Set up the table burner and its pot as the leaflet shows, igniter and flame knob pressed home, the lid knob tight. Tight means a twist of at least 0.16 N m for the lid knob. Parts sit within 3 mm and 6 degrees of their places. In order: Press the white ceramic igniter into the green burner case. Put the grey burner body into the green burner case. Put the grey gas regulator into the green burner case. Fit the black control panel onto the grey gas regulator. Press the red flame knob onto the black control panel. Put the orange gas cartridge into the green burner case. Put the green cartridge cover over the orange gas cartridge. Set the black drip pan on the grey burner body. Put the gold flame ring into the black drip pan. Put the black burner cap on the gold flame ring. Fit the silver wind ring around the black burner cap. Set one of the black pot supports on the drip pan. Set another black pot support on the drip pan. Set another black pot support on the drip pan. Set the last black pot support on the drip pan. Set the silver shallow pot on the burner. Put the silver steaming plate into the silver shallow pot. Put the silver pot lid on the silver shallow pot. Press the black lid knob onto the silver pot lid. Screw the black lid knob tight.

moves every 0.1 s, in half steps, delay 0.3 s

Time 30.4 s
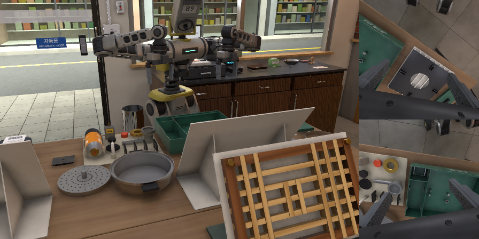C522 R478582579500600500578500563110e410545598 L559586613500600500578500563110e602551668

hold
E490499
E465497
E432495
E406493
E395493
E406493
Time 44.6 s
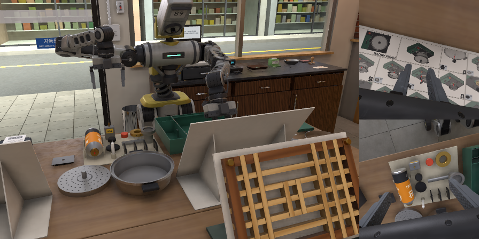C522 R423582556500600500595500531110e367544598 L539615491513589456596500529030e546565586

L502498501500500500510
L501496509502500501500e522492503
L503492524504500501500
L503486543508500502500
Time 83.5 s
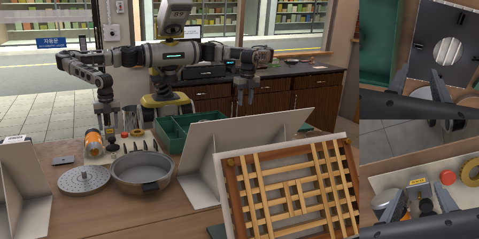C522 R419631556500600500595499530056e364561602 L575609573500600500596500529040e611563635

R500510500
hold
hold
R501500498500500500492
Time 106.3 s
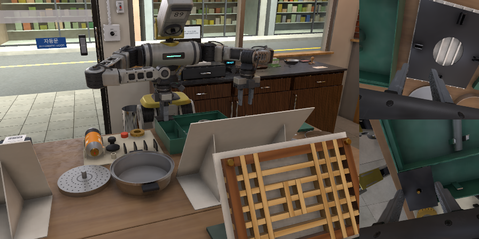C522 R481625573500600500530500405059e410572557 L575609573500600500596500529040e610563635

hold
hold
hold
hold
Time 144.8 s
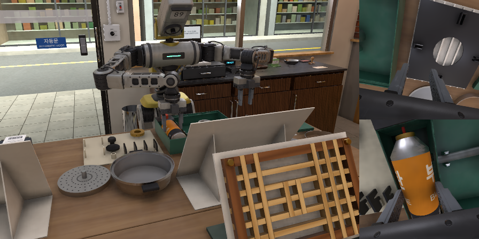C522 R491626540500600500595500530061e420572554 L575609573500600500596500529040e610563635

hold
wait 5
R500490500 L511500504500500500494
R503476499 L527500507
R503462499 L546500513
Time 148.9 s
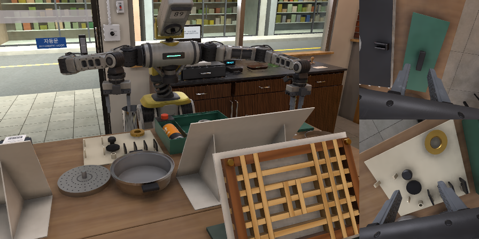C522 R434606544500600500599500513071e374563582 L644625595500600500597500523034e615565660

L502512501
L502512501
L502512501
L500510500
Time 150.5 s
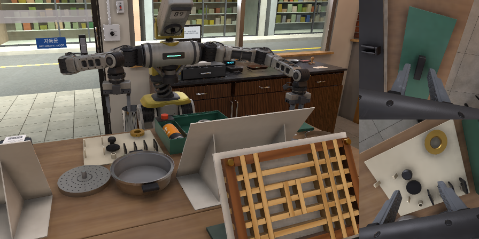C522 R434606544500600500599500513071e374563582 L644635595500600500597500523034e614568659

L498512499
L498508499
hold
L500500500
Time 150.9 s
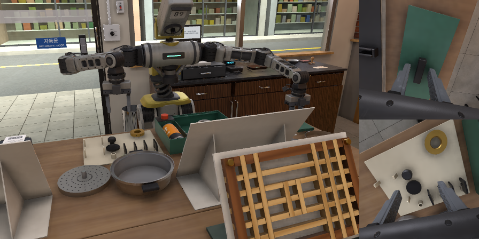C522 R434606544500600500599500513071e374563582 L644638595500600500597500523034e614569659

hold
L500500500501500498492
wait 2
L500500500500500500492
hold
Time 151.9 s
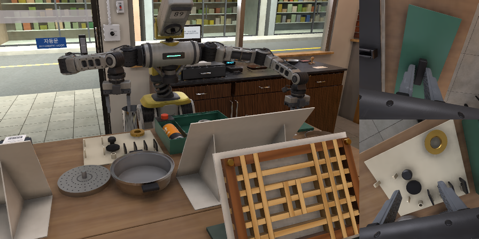C522 R434606544500600500599500513071e374563582 L644639595501600500597499523018e614569659

L500500500500500500495
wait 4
L502484501
L501466503
L499446502
L497430503
L497416501
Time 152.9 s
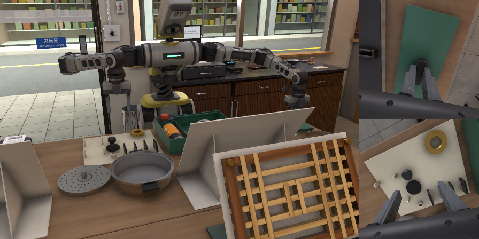C522 R434606544500600500599500513071e374563582 L644638595501600500597499523014e614569659

L496412499
L482424490
L464442482e502484494
L440468477
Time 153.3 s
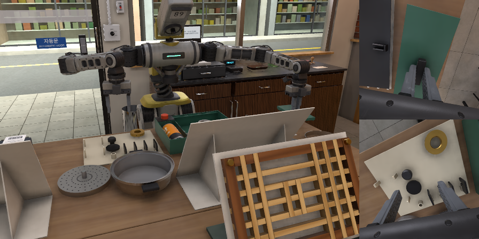C522 R434606544500600500599500513071e374563582 L644623595501600500597499523014e615565661

L424488474
L417500471499498502500
L412502468
L407502468
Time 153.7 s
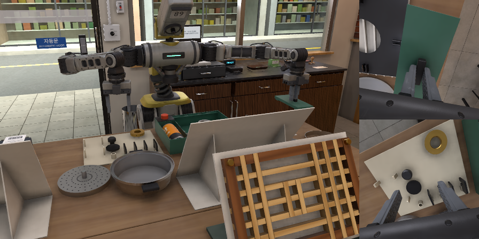C522 R434606544500600500599500513071e374562582 L636610592501600500597499523014e615562661

L406498472500498500500
L410498473e499496470
L414498473
L412498468
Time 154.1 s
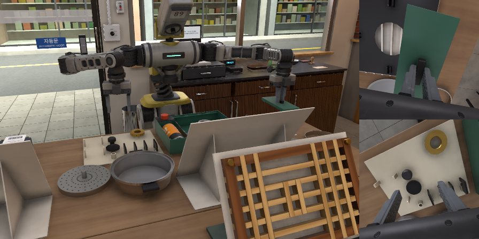C522 R434606544500600500599500513071e374562582 L617611585501600500597500524014e615563657

L408498464
L408500464499498502500
L410500467
L411500469e480498437
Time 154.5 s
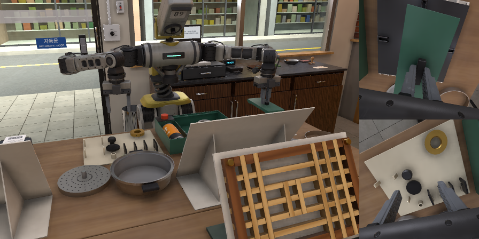C522 R434606544500600500599500513071e374563582 L597610579501600500597499525014e614563649

L409498471500498500500
L409496471
L410496471
L412496472
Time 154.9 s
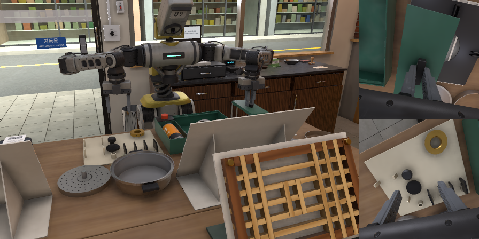C522 R434606544500600500599500513071e374563582 L580610573500600500597500526014e610564635

L413498470
L413500470500498500500e455494437
L411500469
L412498468
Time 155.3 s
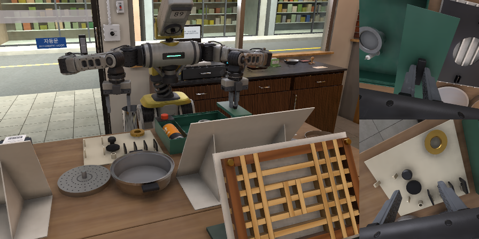C522 R434606544500600500599500513071e374563582 L558610565500600500596500527014e603565620

L412500468497498501500
L411502469
L410502471
L411502469
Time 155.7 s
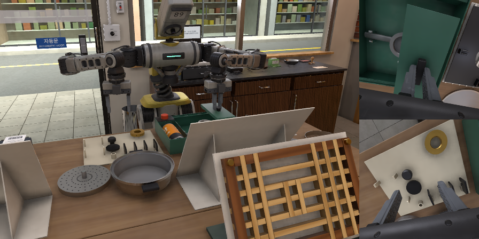C522 R434606544500600500599500513071e374563582 L538610559501600500596499527014e591564606

L414502468500498500500e423492459
L413500470
L410498471
L409500471
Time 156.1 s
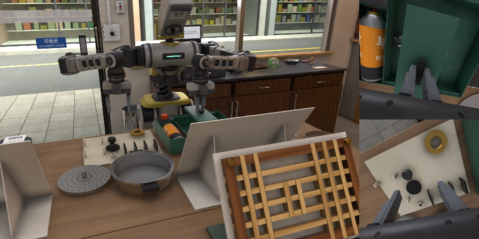C522 R434606544500600500599500513071e374563582 L519611552500600500596500528014e576564595

L413506470497498501500
L442516479
L472526489
L493526496
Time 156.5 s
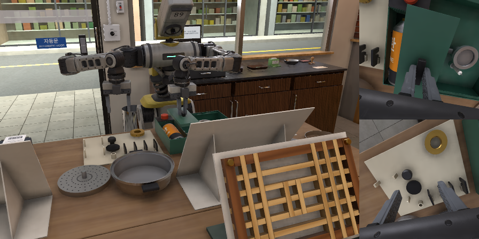C522 R434606544500600500599500513071e374563582 L499611545501600500596499529014e556563588

L499522497
L501514498
hold
hold
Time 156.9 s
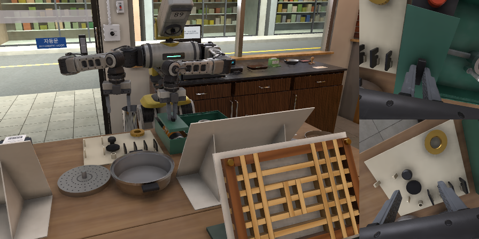C522 R434606544500600500599500513071e374563582 L490615542500600499595500530014e548565586

hold
L502500501
L501502503502500501500
L499504502
L500506500
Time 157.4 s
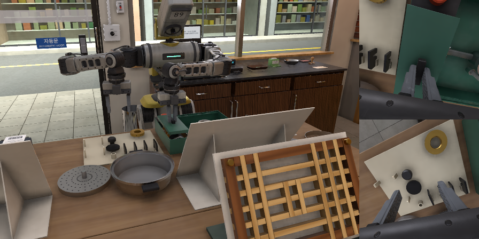C522 R434606544500600500599500513071e374563582 L491617542500600499595500530014e548566586

L500506500
L502506501
L500504500
L498504499
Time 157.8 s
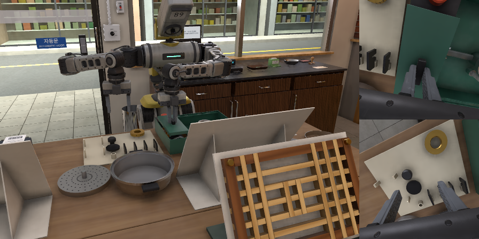C522 R434606544500600500599500513071e374563582 L491618542500600500595500530014e548567586

L498506499
L500506500
L502504501
L502504501
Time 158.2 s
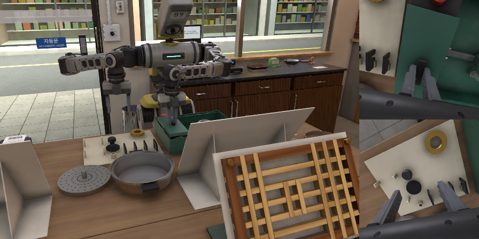C522 R434606544500600500599500513071e374563582 L490620542500600500595500530014e548568586

L500504500e500494500
L500504500
L500502500
L502504501
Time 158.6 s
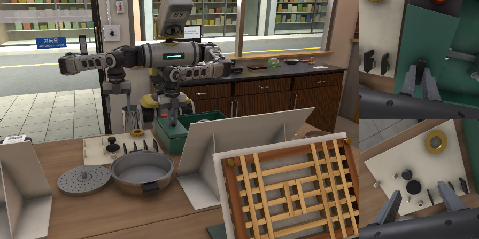C522 R434606544500600500599500513071e374563582 L491621542500600500595500530014e548568586

L500504500
L500506500
L500504500
L500506500
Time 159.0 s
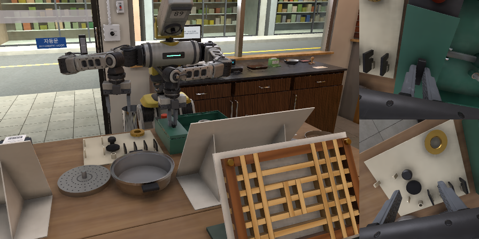C522 R434606544500600500599500513071e374562582 L491622542500600500595500530014e548568587

L498508499
L500500500
hold
hold
hold
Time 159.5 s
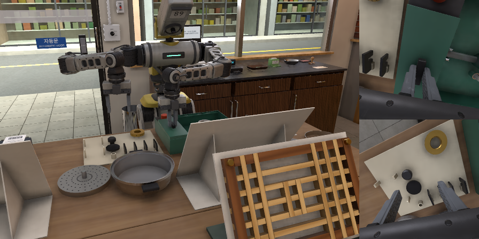C522 R434606544500600500599500513071e374562582 L491622542500600500595500530014e547568587

hold
hold
L500500500500500500517
hold
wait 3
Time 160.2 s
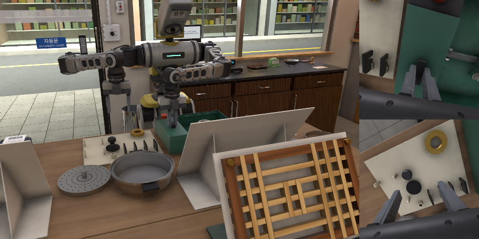C522 R434606544500600500599500513071e374562582 L491622542500600500595500530023e548568587

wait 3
L500486500
L502470501
L506458502
L513454504500502500500
L536462513
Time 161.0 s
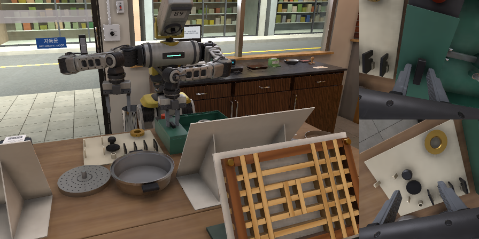C522 R434606544500600500599500513071e374562582 L491621542500600500595500530031e548568586

L560474523
L578488531
L587496536503500499539e586498526
L588502534
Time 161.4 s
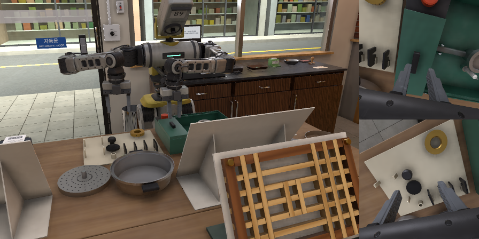C522 R434606544500600500599500513071e374562582 L493613543500600500596500529031e552564587

L586502532
L588498532500500500500
L590498533
L588500534
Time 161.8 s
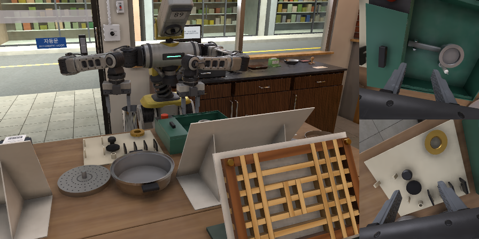C522 R434606544500600500599500513071e374563582 L510611550500600500596500529049e571564592

L586502534e565498554
L584502533
L583502535
L585502538
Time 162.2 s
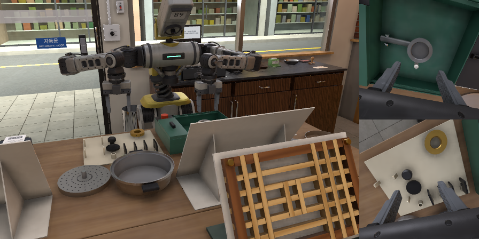C522 R434606544500600500599500513071e374563582 L532611558500600500596500529070e588565603

L584502539
L582498539
L583496537e538488571
L586496538
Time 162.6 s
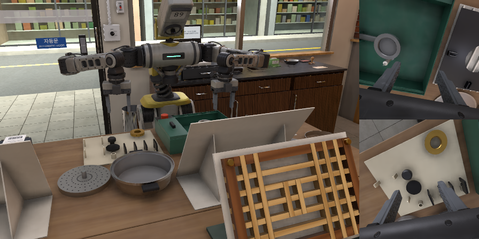C522 R434606544500600500599500513071e374563582 L551611566500600500596500529070e601565617

L588498539
L588498539
L585500538
L580508532
